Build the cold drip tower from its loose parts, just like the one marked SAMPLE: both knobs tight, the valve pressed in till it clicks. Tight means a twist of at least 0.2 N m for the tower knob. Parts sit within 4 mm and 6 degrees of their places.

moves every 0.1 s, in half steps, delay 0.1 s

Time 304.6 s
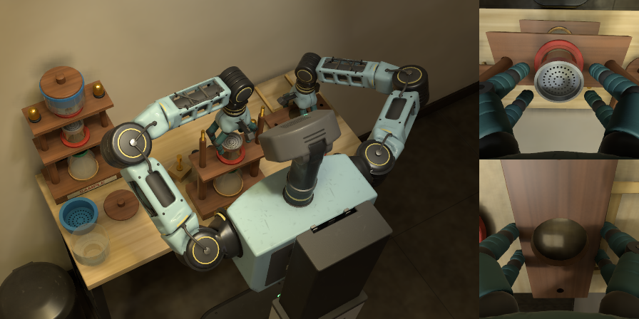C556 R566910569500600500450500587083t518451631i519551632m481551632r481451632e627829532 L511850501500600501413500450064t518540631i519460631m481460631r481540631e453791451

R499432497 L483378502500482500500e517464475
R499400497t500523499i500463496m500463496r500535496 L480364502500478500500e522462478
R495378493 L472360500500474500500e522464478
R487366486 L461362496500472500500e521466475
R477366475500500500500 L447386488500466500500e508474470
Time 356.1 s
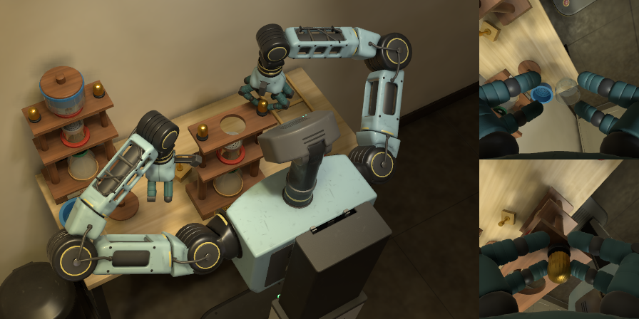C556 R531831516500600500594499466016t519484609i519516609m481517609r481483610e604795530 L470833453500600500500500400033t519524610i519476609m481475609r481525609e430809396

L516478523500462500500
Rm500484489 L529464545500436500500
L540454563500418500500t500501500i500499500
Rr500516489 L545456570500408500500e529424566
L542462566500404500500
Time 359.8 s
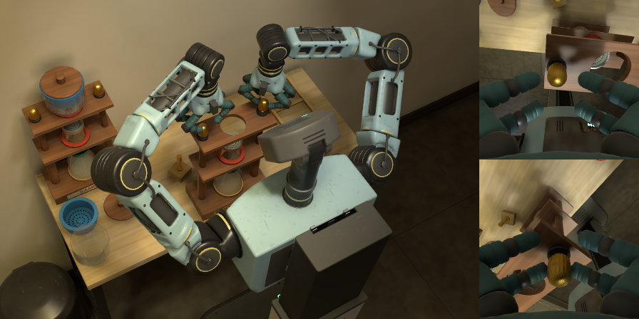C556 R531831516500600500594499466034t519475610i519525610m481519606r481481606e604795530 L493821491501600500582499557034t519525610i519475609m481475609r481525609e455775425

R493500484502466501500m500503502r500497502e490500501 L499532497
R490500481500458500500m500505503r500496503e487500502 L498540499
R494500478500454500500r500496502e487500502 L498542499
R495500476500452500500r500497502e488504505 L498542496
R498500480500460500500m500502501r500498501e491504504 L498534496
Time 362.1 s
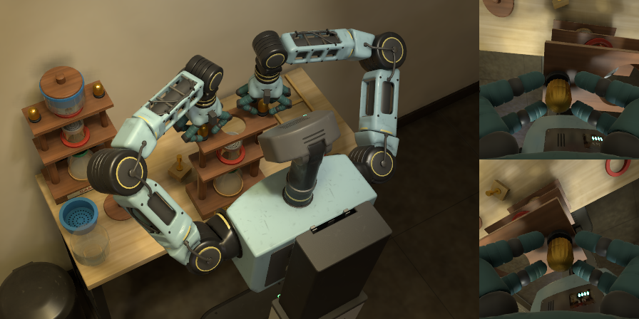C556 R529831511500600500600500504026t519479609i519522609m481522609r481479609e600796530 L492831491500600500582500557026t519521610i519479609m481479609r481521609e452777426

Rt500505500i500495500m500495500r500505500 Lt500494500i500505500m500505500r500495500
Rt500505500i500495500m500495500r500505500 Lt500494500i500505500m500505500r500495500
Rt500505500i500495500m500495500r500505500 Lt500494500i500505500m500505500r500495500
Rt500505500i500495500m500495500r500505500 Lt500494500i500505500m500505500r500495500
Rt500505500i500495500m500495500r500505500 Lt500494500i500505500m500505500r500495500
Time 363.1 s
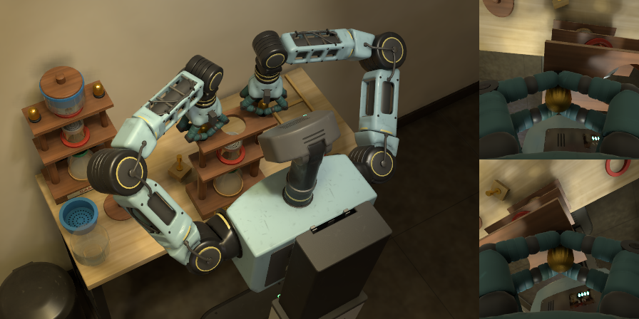C556 R529831511500600500600500504000t519494609i519508610m481507610r481494609e600796530 L492831491500600500582500557000t519506610i519493610m481493610r481507610e452777426

Rt500505496i500492494m500493494r500507495 Lt500494494i500509492m500508492r500492492
R501500498500508500500m500493495 L501500498500508500500t500494494i500509492m500509492
R502500497500548500500 L502500497502548501500t500493495i500509493m500509493r500492494
R502500497500596500500t500505496i500492494m500492494r500507494e510480487 L502500497502596501500e477524516
R502500497500634500500t500506496i500490493m500491493r500508494 L501500498503634499500i500509493
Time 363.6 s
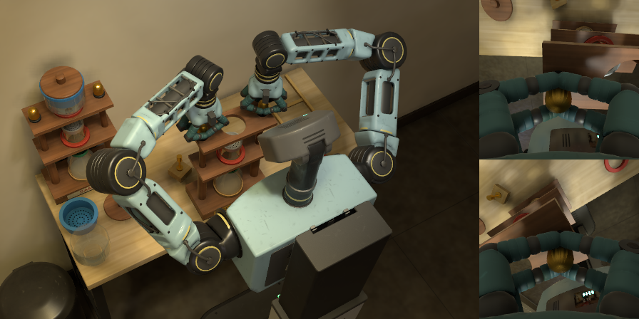C556 R530832511500600500600500492000t519495608i519507609m481506608r481495608e601795530 L492832491500600500588500547000t519504608i519494608m481494607r481505607e452777426

R501500498500652500500t500507495i500489491m500490492r500510492e514466476 L499500497500654500500t500494496i500509493m500510492r500490493e467536525
R501500498500660500500t500506496i500490492m500491492r500509493 L499500497500660500500t500493495i500511492m500510493
R501498498502662501500i500489491m500490492r500510493e513462470 L499500497500662500500m500510492r500491493
R501498498500664500500r500509493 L501500498500662500500
R501500498500664500500i500490492m500490493e510462467 L501500498501662498500t500492494e478538526
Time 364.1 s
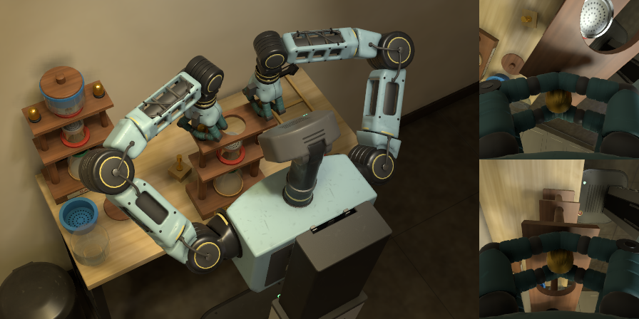C556 R530832511500600500546500411000t519498607i519504608m481504607r481497607e603790526 L492832491500600500586501449000t519503608i519496607m481496607r481504606e446784430

R501500498500664500500r500508494 L501500498500662500500t500494495i500510493m500509493r500491494
R501500498500664500500t500505496i500491492m500491493e508460463 L501500498500664500500t500492494i500511491m500510492r500490493
R501500498500662500500 L501500498500664500500t500494495i500509493m500508493r500492494
R501500498500662500500i500491493 L501502498500664500500t500492494i500511491m500511491r500490492e485536526
R501500498500664500500i500490492e501484482 L501502498500664500500
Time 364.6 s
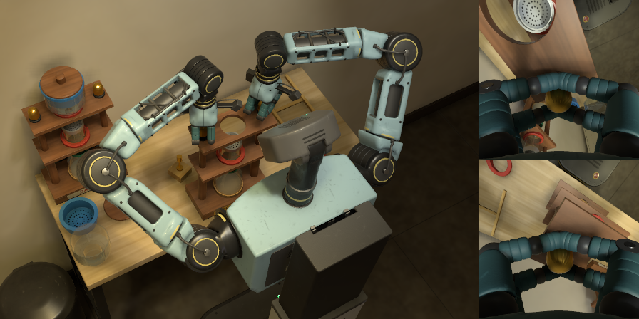C556 R530832511500600500441500419000t519497607i519504608m481504608r481497607e605782519 L492832490500600501494501400000t519503608i519495607m481496607r481504607e442792435

R501500498500664500500t500506496m500490492e499496495 L501502498500664500500t500495496i500509494m500508494r500493495
R501500498500664500500r500509493e499504502 L501502498500664500500t500496496i500508495m500507495
R500500500500664500500m500491493e498504503 L500502500500662500500i500508494
R501500498500664500500t500505496i500491493r500508494e499502502 L501502498500662500500t500491493i500512490m500511490r500489491e496520514
R501500498500664500500i500492493e500500500 L501502498500664500500e499510509
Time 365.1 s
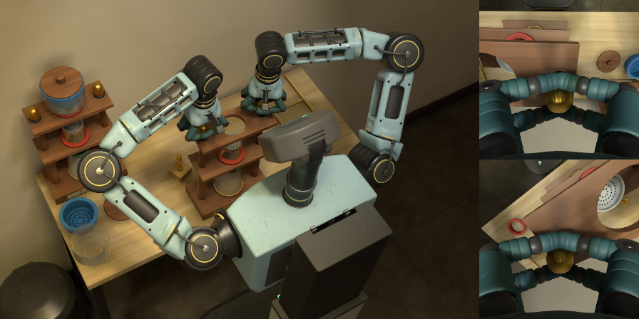C556 R530832511500600500401500515000t519497608i519504608m481504608r481497607e606780517 L492832491500600500408501460000t519503608i519496608m481497608r481504607e439799440

R501500498500664500500e499500502 L501502498500664500500e501500503
R501500498500664500500i500491493e501502503 L501502498500664500500t500495496i500509494m500507494r500493495e500502504
R501500498500664500500e500500500 L501500498500664500500i500507495m500506495r500494496e501500503
R501500498500664500500e501500498 L501500498500664500500t500491493i500512491m500511491r500489492e502498501
R501500498500664500500t500506496i500491492e500500500 L501502498500664500500t500491493e500500500
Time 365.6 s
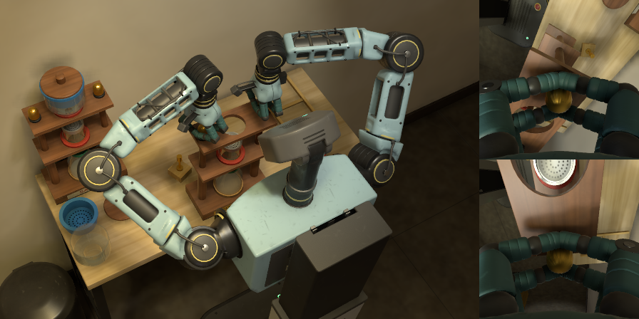C556 R530832511500600500459500591000t519497608i519504608m481504608r481497607e605780517 L492832491500600500416500555000t519503609i519495608m481496608r481504607e439800441

R501500498502662501500e501500498 L501502498503664499500t500495495i500509494m500508494r500493495e500500500
R501500498502662501500e501498498 L501502498503662499500t500491492i500512490m500511490r500489491e499504502
R501500498502656501500 L501502498501654498500t500495495i500508494m500507494r500493495
R501500498500616500500i500491493 L499500497500614500500
L499500497500568500500t500494495i500509493m500508493r500492494
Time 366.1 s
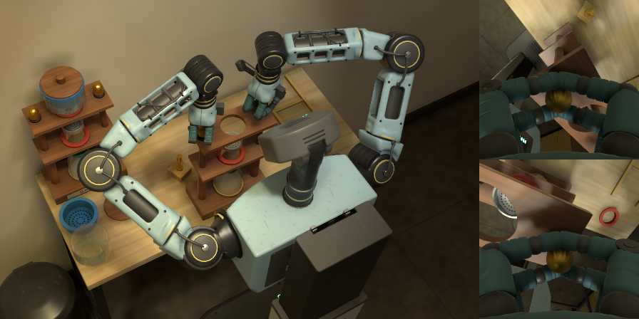C556 R530832511500600500569500573000t519497608i519504608m481504608r481497607e606780516 L493832491500600500519500598000t519503608i519496608m481496608r481504607e439800441

Li500510492m500509492r500491493
Rt500504497i500493494m500493494r500506495 Lt500493495
Rt500503498i500494496m500494496r500505497
Ri500494495
Lt500494495i500509493m500508493r500492494
Rt500500499i500498497m500498497r500501498 Lt500498497i500504496m500504496r500497497
Rt500493500i500506499m500506499r500493500 Lt500506499i500496499m500495499r500505500
Rt500488502i500511501m500511501r500488502 Lt500512500i500490501m500489501r500511502
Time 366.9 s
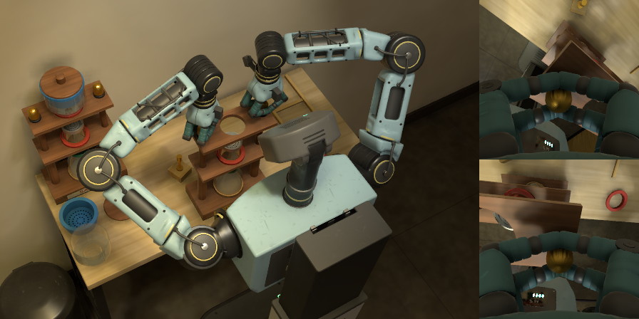C556 R530832511500600500582500558000t519497608i519504608m481504608r481497608e606779515 L492832491500600500539500592000t519503608i519496607m481496608r481504607e439802443

Rt500488502i500512502m500512502r500487502 Lt500512502i500488503m500487503r500513503
Li500490502m500491502r500510502
Rt500498500i500503500m500503500r500496500 Li500496501m500496501r500504501
Rr500499500 Lm500499500
R501500498500492500500 L501500498500492500500e500494496
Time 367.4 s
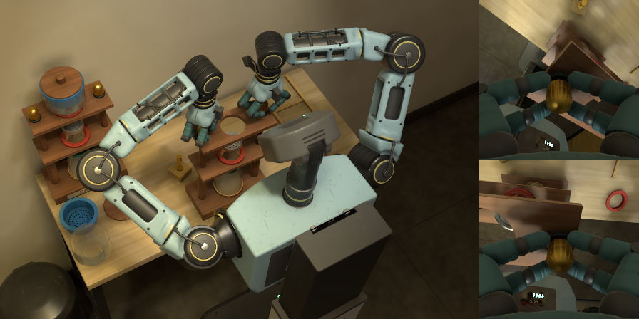C556 R530832511500600500582500558015t519484609i519515609m481516609r481485609e606779515 L492832491500600500539500592015t519515609i519484609m481485609r481516609e439802443

R501498498500452500500 L501500498500452500500e503484490
R501498498500404500500 L501498498500404500500
R501498498500366500500e494532534 L503498499500366500500e508468479
R501498498500348500500 L501498498499346502500
R501498498500340500500 L501498498499340502500
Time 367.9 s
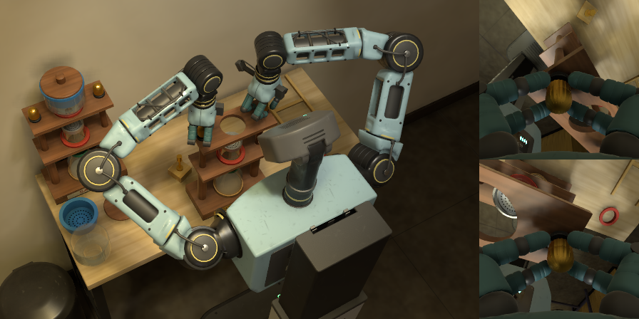C556 R530832511500600500562500579015t519484609i519515609m481516609r481484609e605781518 L492832491500600500511500599016t519516609i519484609m481484609r481516609e439799441

R501498498499338502500e490538536 L502498497499338502500e511464477
R501500498499338502500 L501498498500338500500
R501500498500338500500 L501498498500336500500e515460474
R501500498500338500500 L501498498500336500500
R501500498500336500500e487534527 L501498498500336500500e520462474
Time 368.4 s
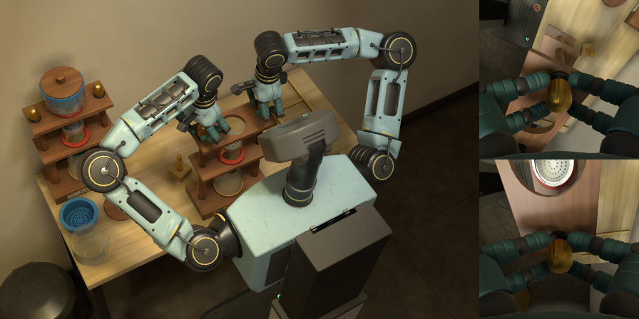C556 R530832511500600500451500587015t519484609i519515609m481516609r481484609e604789525 L492832491500600500412500548016t519516609i519484609m481484609r481516609e441792436

R501500498500336500500 L501498498500338500500
R501500498500336500500 L501498498500338500500e524462475
R501500498500338500500 L501498498500336500500
R501500498500338500500e483534520 L501498498500336500500e530460473
R501500498500338500500 L501498498500336500500
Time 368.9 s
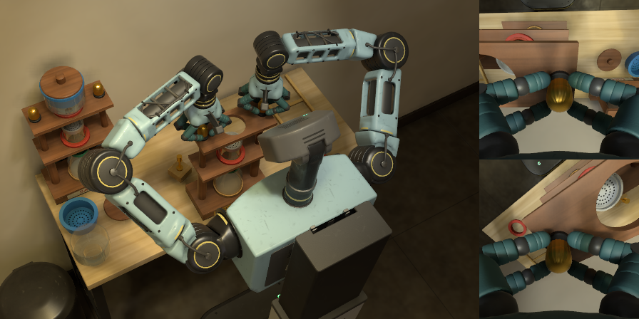C556 R530832511500600500400500507015t519484609i519515609m481516609r481484609e601796530 L492832491500600500412500453016t519516609i519484609m481484609r481516609e445785431

R501500498501336498500e487520511 L501498498500338500500
R501500498501336498500e490514508 L501500498500338500500e515484490
R501500498500336500500e494504503 L499500497500336500500e507492495
R499498497500338500500e496504502 L501500498500336500500e499500502
R499498497500338500500e500498500 L501498498500336500500e499500502
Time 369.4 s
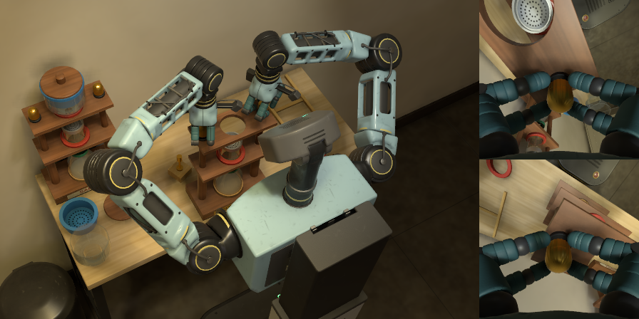C556 R530832511500600500459500409015t519484609i519515609m481516609r481484609e599800533 L492832491500600500513500401016t519516609i519484609m481484609r481516609e450780427

R501500498502338501500e496504502 L502498497500338500500e498502503
R501500498502336501500e500500500 L502498497500338500500e500500500
R502500497500336500500e499502502 L502500497500336500500e499502502
R502500497500336500500e501498498 L501500498500336500500
R501498498500336500500e496506502 L501500498500336500500e513488494
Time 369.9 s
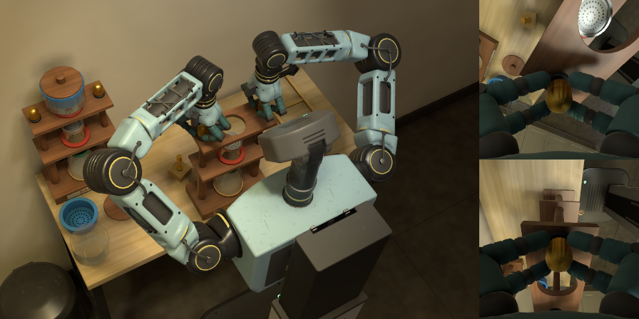C556 R529832511500600500562500422015t519484609i519515609m481516609r481484609e599800533 L492832491500600500594500467016t519516609i519484609m481484609r481516609e450779427

R501498498500344500500 L501498498500344500500e514486492
R501498498500386500500 L501498498500386500500
R501500498500434500500 L501498498500434500500
hold
hold
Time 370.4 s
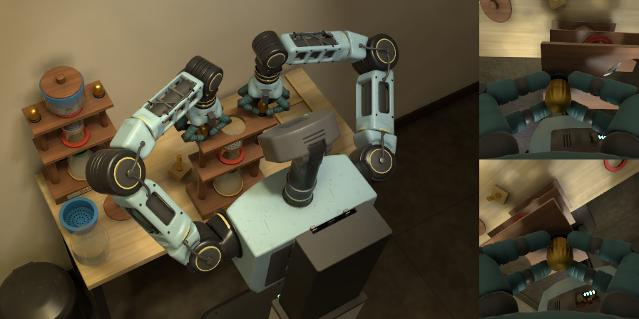C556 R529832511501600500600499500015t519484609i519515609m481516609r481484609e597802534 L492832491500600500584500554016t519516609i519484609m481484609r481516609e452777426

hold
hold
Rt500505500i500495500m500495500r500505500 Lt500495500i500505500m500505500r500495500
L501500498
Rt500505500i500495500m500495500r500505500 Lt500495500i500505500m500505500r500495500
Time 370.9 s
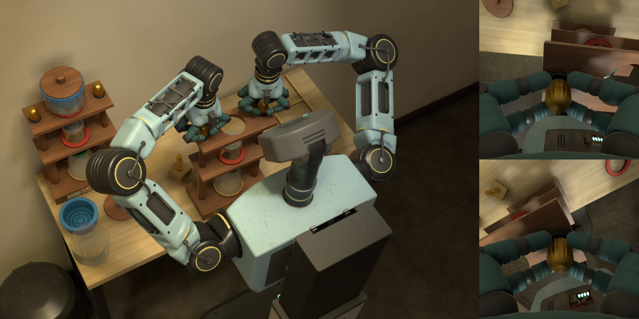C556 R529832511501600500600499504010t519487609i519513609m481514609r481486609e597802534 L492832491500600500582500557011t519514609i519486609m481486609r481514609e452777426

Rt500505500i500495500m500495500r500505500 Lt500495500i500505500m500505500r500495500
Rt500505500i500495500m500495500r500505500 Lt500495500i500505500m500505500r500495500
Rt500505500i500495500m500495500r500505500 Lt500495500i500505500m500505500r500495500
Rt500502500i500498500m500498500r500503500 Lt500498500i500503500m500503500r500497500
Rt500502498i500497497m500497497r500503497 Lt500498497i500503497m500503497r500497497
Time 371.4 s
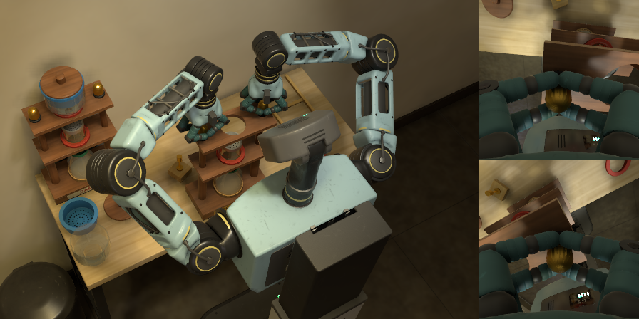C556 R530832511501600500600499504000t519494610i519508609m481507609r481493609e597802534 L492832491500600500582500557000t519507610i519492609m481492609r481507609e452777426

R501500498502508501500t500503496i500494495m500495495r500505495 L501500498500506500500t500496496i500506495m500506495r500494495
R501500498502548501500i500494495 L501500498500548500500t500497496i500505495m500505495r500495495
R501498498500594500500t500504496i500493494m500494495r500506495e511480490 L501500498500596500500t500496497i500506495m500506495r500494495
R502498497500634500500t500505496i500491493m500492494r500508494 L502500497500634500500t500495496i500508494m500508494r500493494
R502500497500652500500t500506496i500490493m500491494r500509494e516466481 L499500497500652500500t500494497i500509494m500509494r500492494e469538526
R501500498500660500500t500506496m500489492r500510492 L499500497500660500500t500494496i500510493m500508494r500492494
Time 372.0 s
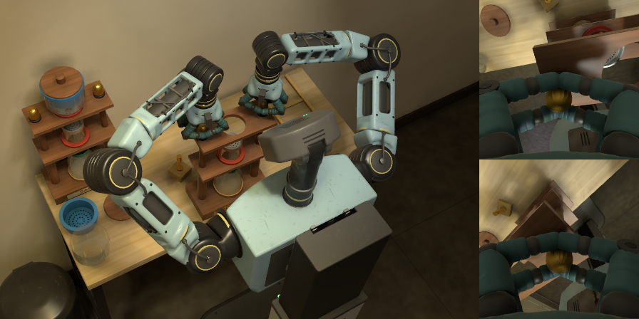C556 R530832511500600500597500476000t519496607i519504606m481506607r481494607e599800533 L493832491500600500595500531000t519505608i519494607m481496607r481504607e449780428

R501498498500662500500t500507495i500490492m500488491r500511491e515464479 L499500497501662498500t500493495i500511492m500509493r500491493e473538526
R501498498500664500500i500490492 L501500498501662498500t500492494i500512491m500510492r500490492
R501498498500664500500e514464476 L501500498501662498500m500510492r500490492
R501500498500664500500 L501500498500664500500
R501500498500664500500e514462471 L501500498500664500500e483536525
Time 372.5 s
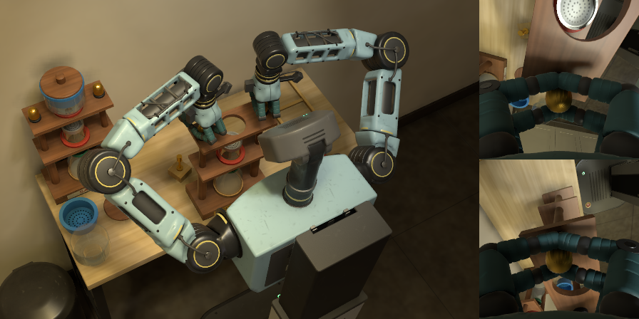C556 R530832511500600500514500401000t519496607i519504607m481505607r481495607e602793529 L492832491500600500565500424000t519505608i519494608m481496607r481504607e443788433

R501500498500664500500 L501500498500664500500r500489491
R501498498500664500500e512462468 L501500498501664498500
R501498498500664500500 L499500497501664498500i500512490
R501498498500662500500e511462465 L501500498501662498500e489534523
R501500498500662500500i500489491 L501500498500662500500
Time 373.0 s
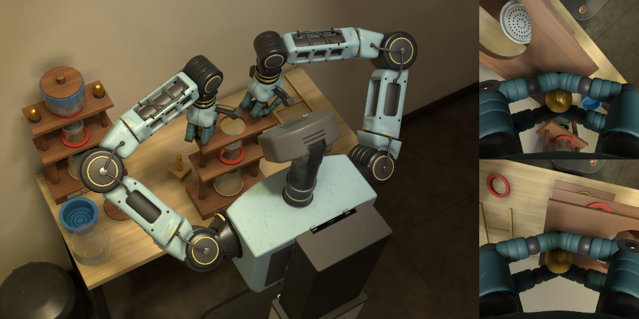C556 R530832511500600500418500442000t519495608i519505607m481505607r481495607e604786523 L492832491500600500462500408000t519504608i519494608m481495608r481505608e440795438

R501500498502664501500 L501500498500662500500e495526520
R501500498502664501500e505476475 L501500498500664500500e497516512
R501498498502664501500e503488488 L501500498500664500500e500504504
R501498498500664500500e502496497 L501500498502664501500e501502503
R501500498500664500500e501498498 L501500498501664498500e500500500
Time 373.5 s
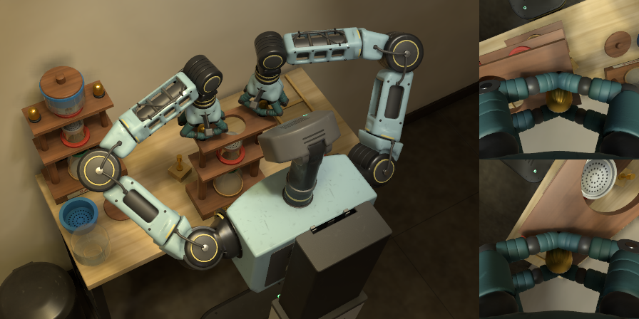C556 R529832511500600500411500547000t519495608i519505607m481505607r481495607e606780517 L492832491500600500400500492000t519504608i519494608m481495608r481505608e439800441

R501500498500664500500e500500500 L501500498501664498500e499504502
R502500497500664500500e500500500 L501500498501664498500e501498498
R502500497502664501500e501498498 L501500498502664501500e500504504
R501500498502662501500e501498498 L501500498502664501500e500500500
R501500498500662500500 L501500498502664501500e500506504
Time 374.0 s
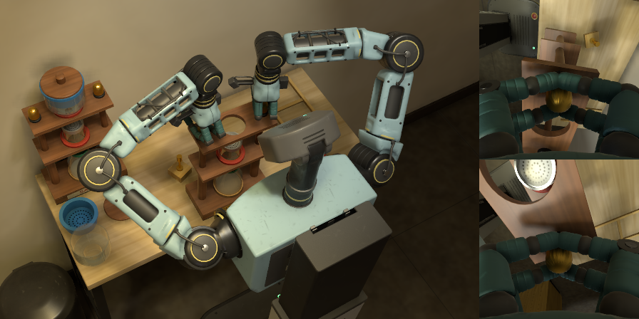C556 R530832511500600500502500600000t519495608i519505607m481505607r481495607e606780517 L492832491500600500448501585000t519504608i519494608m481495608r481505608e439800441

R501500498500656500500e500492493 L501500498500656500500
R501498498500616500500 L501500498500614500500
L501500498500566500500
hold
Rt500507495i500490493m500490493r500510493 Lt500494495i500511492m500510492r500490492
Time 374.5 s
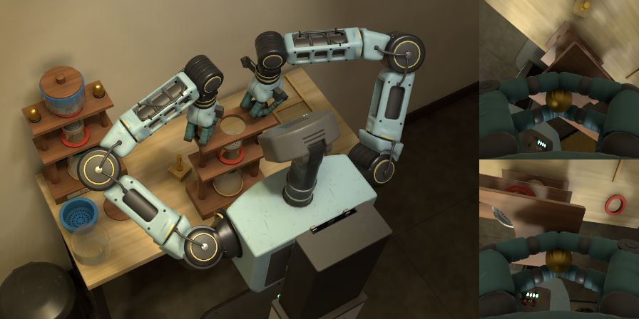C556 R530832511500600500577500563000t519495608i519505607m481505607r481495607e606779516 L492832491499600500531501595000t519504608i519494608m481495608r481505608e439801442

Rt500506496i500492495m500492495r500508495 Lt500495497i500509494m500508494r500492494
Rm500492494
Rt500506496i500492494m500492494
Rt500502497i500496496m500496496r500504496 Lt500499498i500504496m500504496r500496496
Rt500495499i500504499m500504499r500496499 Lt500505500i500497499m500496499r500504499
Rt500491500i500510501m500509501r500490501 Lt500510501i500491501m500490501r500509501
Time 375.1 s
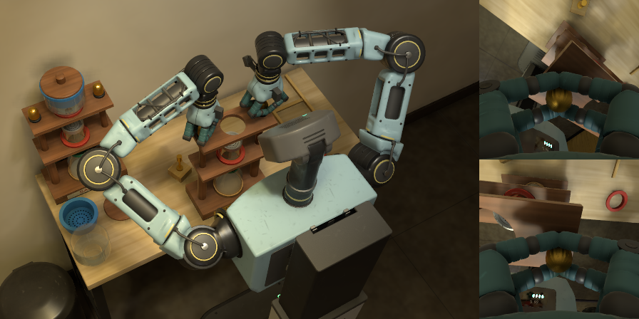C556 R530832511500600500582500558000t519494608i519505608m481506608r481494608e606779516 L492832491499600500538500592000t519506608i519494608m481495608r481506608e439801443

Rt500491501m500509501 Lt500509501i500491501r500509501
hold
hold
hold
R501500498500492500500 L501500498500494500500m500499500
R501500498500452500500 L501500498500452500500
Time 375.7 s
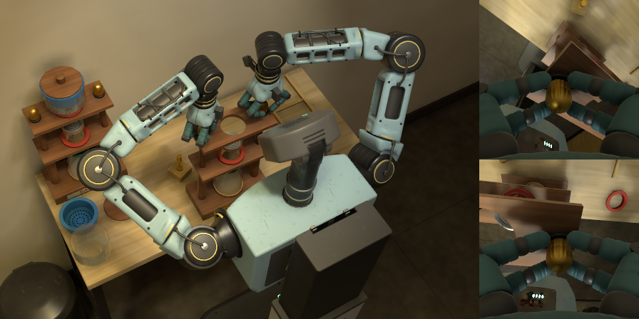C556 R530832511500600500582500558014t519484609i519515609m481515609r481485609e606779516 L492832491499600500538500592014t519515609i519485609m481485609r481515609e439802443

R501500498500404500500 L501500498500404500500e502482485
R501500498500366500500 L501498498500366500500
R501498498500348500500 L501498498500348500500e508466475
R502500497500342500500 L502498497500340500500
R501498498500338500500e492538534 L499498497499338502500e511462474
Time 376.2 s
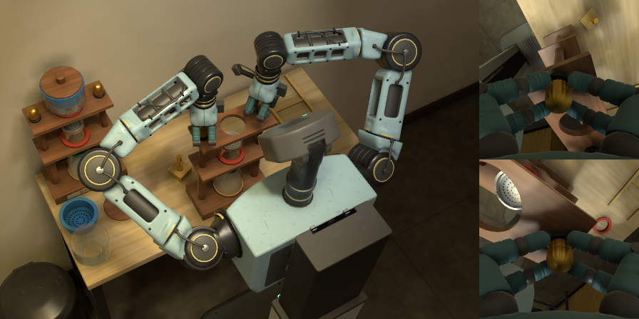C556 R529832511500600500535500594015t519484609i519515609m481516609r481485609e605783521 L492832491500600500480500598015t519515609i519485609m481484609r481516609e439798440

R501500498500338500500 L502498497499336502500
R501500498500336500500 L501498498500336500500e514462476
R501500498500336500500 L501498498500336500500
R501500498500336500500e488536525 L501498498500338500500e517464475
R501500498500338500500 L501498498500338500500
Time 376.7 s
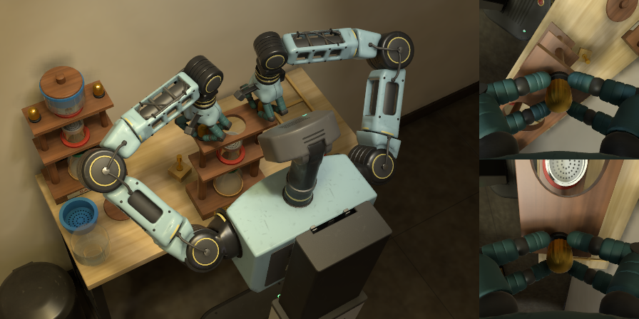C556 R530832511500600500433500574015t519484609i519515609m481516609r481485609e603791527 L492832491500600500404500527015t519515609i519485609m481484609r481516609e442791435

R501500498500338500500 L501498498500338500500e522462474
R501500498500338500500 L501498498500336500500
R501500498500336500500e482532519 L501498498500336500500e527460474
R501500498501336498500 L501500498500336500500
R501500498501336498500e488516509 L501498498500336500500
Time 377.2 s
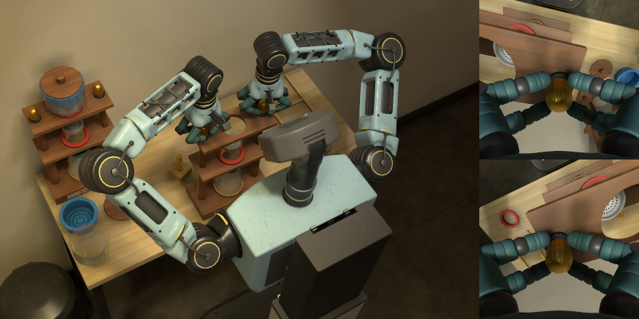C556 R530832511499600500403499474015t519484609i519515609m481516609r481485609e600798532 L492832491500600500432500427015t519515609i519485609m481484609r481516609e446784430

R501498498501338498500e489514507 L501498498500336500500e519478483
R501498498500338500500e497502501 L499498497500336500500e510490492
R500500496500338500500e496504502 L499500497500338500500e501500498
R501500498500336500500e501498498 L501500498500338500500e500500500
R501500498500336500500e497502501 L501500498500338500500e503498499
